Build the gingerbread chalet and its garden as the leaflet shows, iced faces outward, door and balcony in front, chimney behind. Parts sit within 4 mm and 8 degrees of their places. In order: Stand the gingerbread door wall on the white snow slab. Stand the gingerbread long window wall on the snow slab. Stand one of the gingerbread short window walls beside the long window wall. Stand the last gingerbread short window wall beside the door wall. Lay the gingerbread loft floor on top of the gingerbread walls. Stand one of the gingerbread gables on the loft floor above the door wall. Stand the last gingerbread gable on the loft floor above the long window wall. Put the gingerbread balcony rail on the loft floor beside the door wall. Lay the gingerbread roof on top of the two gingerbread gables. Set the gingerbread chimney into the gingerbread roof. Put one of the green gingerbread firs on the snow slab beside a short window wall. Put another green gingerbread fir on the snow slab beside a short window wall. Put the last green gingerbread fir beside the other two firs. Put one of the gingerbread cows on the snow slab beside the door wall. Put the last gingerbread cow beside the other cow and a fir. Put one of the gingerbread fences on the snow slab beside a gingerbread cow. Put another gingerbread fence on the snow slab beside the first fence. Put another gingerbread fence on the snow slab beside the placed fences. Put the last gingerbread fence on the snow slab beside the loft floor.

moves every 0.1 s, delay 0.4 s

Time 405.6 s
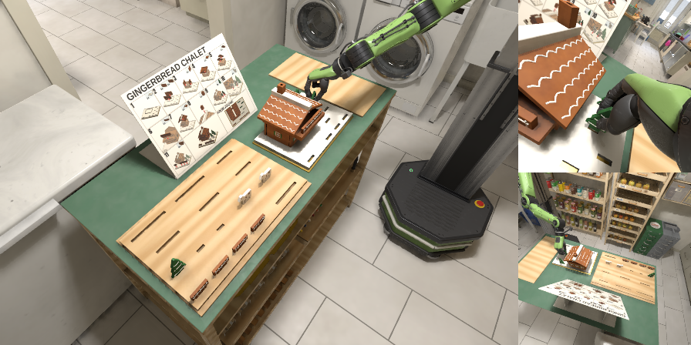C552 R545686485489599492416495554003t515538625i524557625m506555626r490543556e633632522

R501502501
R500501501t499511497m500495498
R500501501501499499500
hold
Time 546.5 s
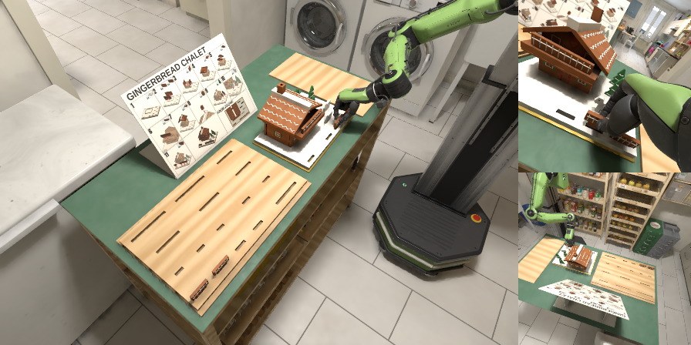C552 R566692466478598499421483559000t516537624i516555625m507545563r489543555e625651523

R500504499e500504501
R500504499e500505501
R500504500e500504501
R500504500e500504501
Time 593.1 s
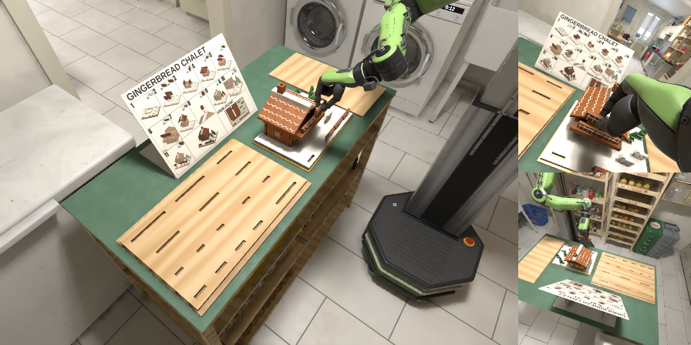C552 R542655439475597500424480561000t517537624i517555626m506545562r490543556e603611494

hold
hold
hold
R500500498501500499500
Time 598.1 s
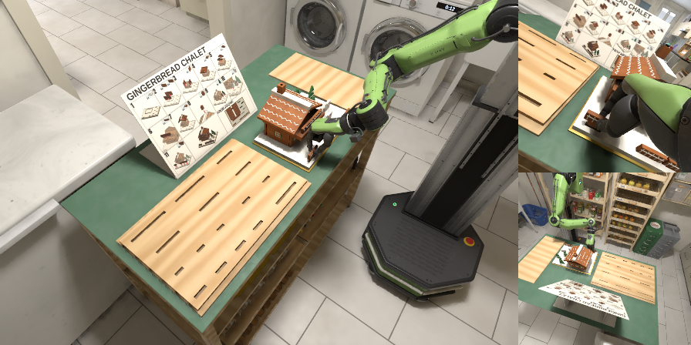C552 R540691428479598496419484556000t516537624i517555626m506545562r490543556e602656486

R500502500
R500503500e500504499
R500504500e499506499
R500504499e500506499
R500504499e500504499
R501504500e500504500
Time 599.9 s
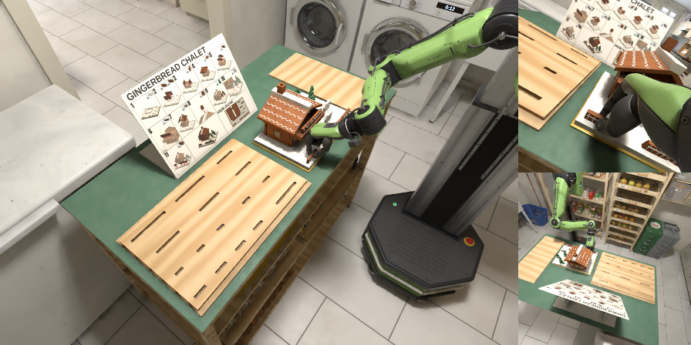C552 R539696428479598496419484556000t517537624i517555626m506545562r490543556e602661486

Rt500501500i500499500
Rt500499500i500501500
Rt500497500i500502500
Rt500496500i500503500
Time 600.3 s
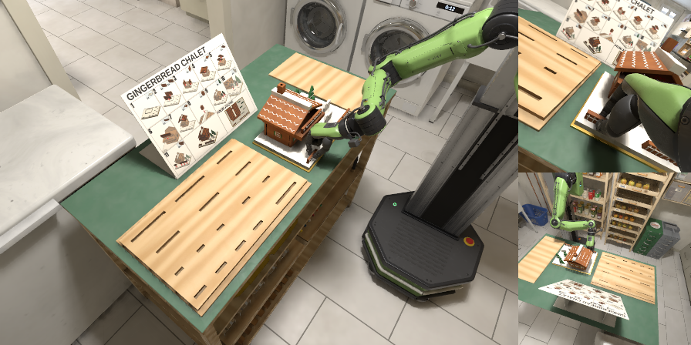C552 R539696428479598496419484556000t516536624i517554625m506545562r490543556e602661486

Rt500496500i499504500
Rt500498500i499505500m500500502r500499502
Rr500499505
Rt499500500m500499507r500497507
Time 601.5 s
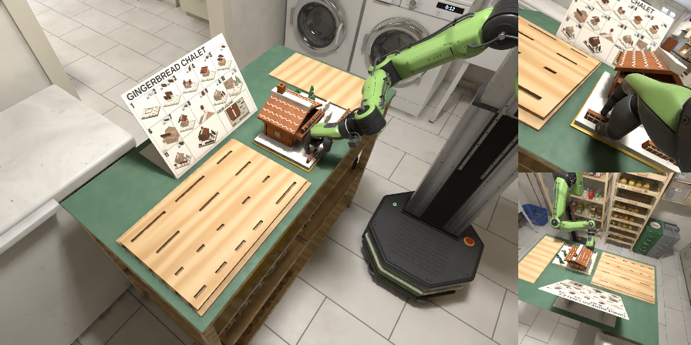C552 R539696428479598496419484556007t515531624i516562626m506543571r490540565e602661486

R501490500e500491500
R501485500e500485500
R500480500e500481500
R500475500e499478500
R500472500e498476500
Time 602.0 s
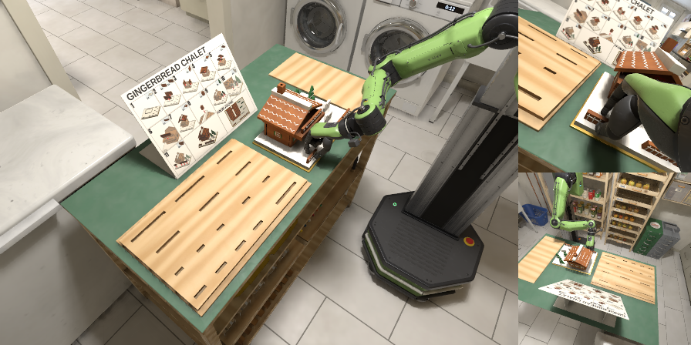C552 R539695428479598497419484556007t515531624i516563626m506544574r490540566e602660486

R500474500e499476500
R500475501e499477500
R500477501e500478500
R500478500e500478500
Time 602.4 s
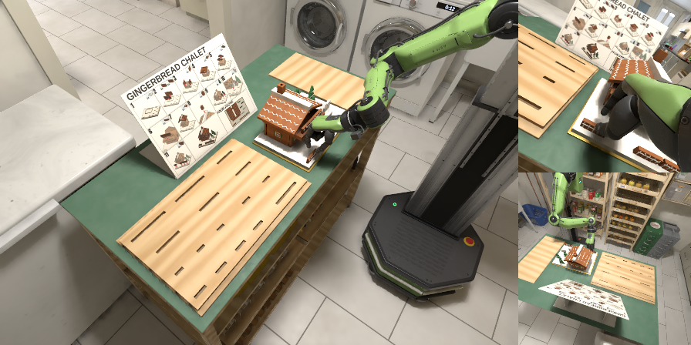C552 R539687428479598497419484556007t515531624i516563626m506544574r490540566e602652486

R500477500e500478500
R500476500e500477500
R500477500e500477500
R500477501e500478500
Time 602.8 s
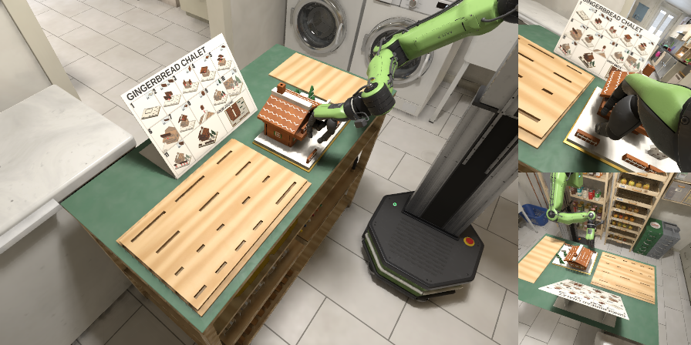C552 R539676428478598497419484556007t515531624i516563626m506544574r490540566e602642486

R500477501e500477501
R500476500e500477500
R501477500e500478500
R501477500e500478500
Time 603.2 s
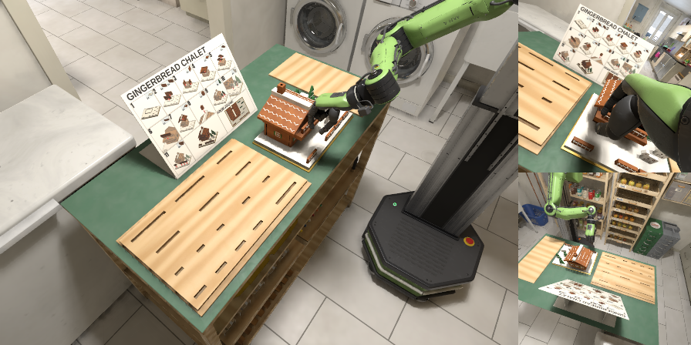C552 R539666428478598497419484556007t515531624i516563626m506544574r490540566e602632486

R500478500e500478500
R500482500e501479500
R500489501e502485501
R500495501
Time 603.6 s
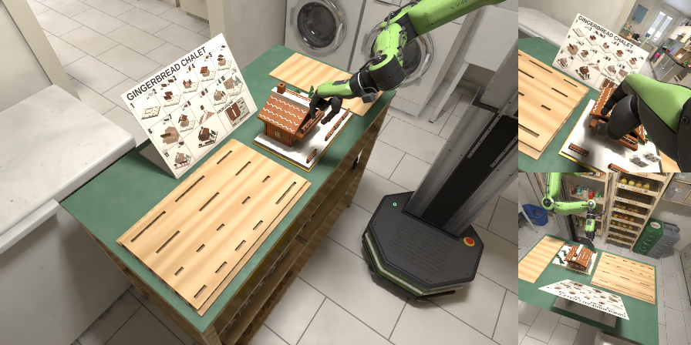C552 R539656428478598497419484556007t515531624i516563626m506544574r490540566e602622486

hold
hold
hold
hold
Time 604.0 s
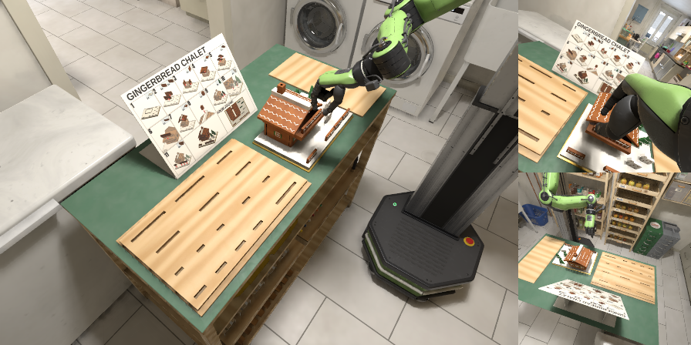C552 R540648428479598496419484556007t515531624i516563626m506544574r490540566e602614486

R503499499500500499500t500497500i499502500
R506499498501500498500t500489500i499511500
R509499496502499497500t500481500i499519500
R512499495503499496500t500475500i500525500
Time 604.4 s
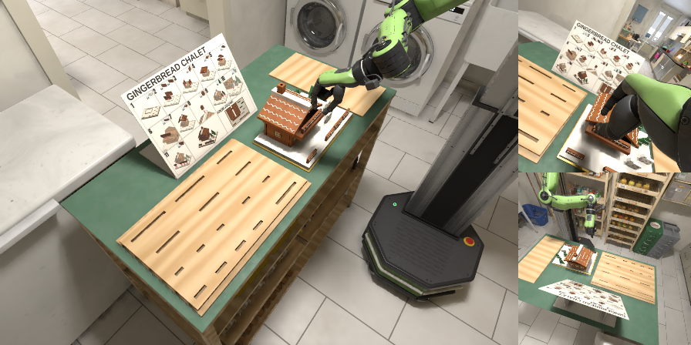C552 R539648428479598497419484556007t515531624i516563626m506544574r490540566e602613486

R516498493503498494500t500473500i500526500
R519497491502498494500t500475499i500524498
R520494489501498495500t500483498
R519492487499498496500
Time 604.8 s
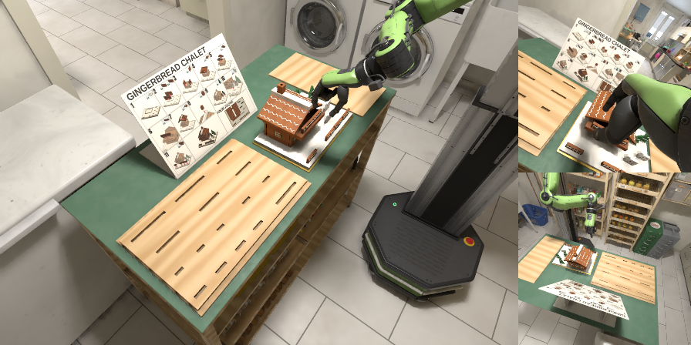C552 R542648427482598498418486555028t515518624i515577626m506544575r490540566e603615485

R517491486496498498500
R516490486494498500500
R514488487493498502500
R512489488493498502500
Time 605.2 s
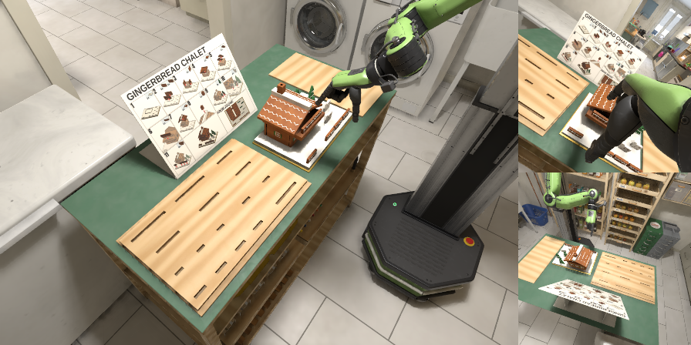C552 R550646423490599500415491553069t515489623i515604624m506544575r490540566e605618481

R509491490494499502500
R507493492495500501500
R505494494496500501500
R504496496497500501500
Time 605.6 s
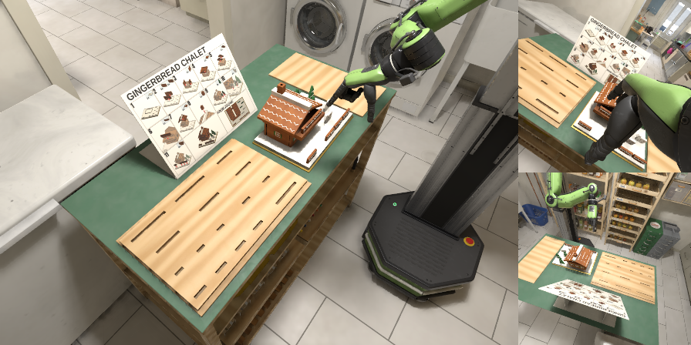C552 R557642418489599491414495551071t515488623i515604624m506544575r490540566e606620479

R502498498
hold
hold
hold
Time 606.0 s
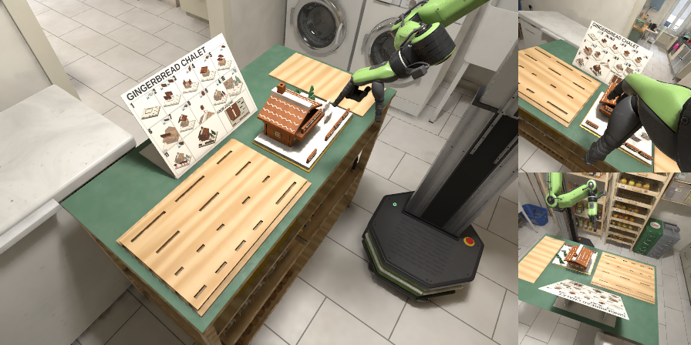C552 R559638414487598484414496551071t515488623i515604624m506544575r490540566e607621479

hold
hold
hold
hold
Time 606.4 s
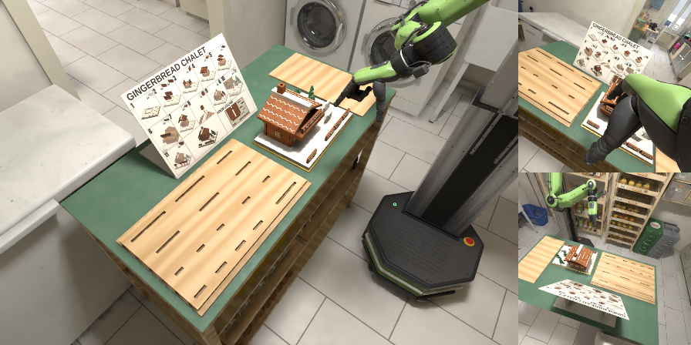C552 R560638414487598484414497551071t515488623i515604624m506544575r490540566e608621479

hold
hold
hold
hold
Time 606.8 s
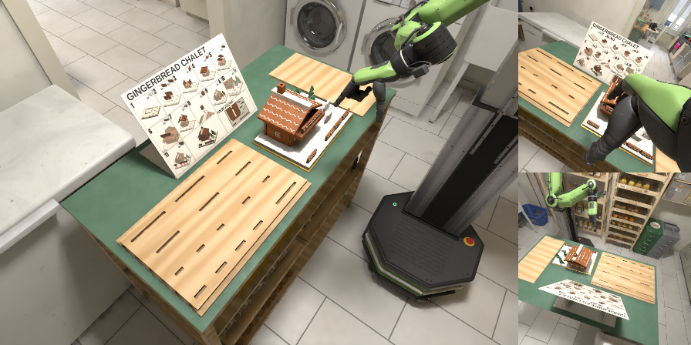C552 R560638414487598484414497551071t515488623i515604624m506544575r490540566e608621479

hold
hold
hold
hold
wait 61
done
